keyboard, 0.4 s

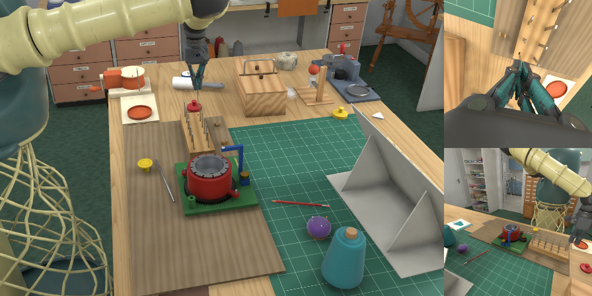R -87 749 1440, 0 100 0, -98 0 -21, 2. Base. Camera 919, 0 58 81, 100 0 0

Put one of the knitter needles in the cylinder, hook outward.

> r6 x1
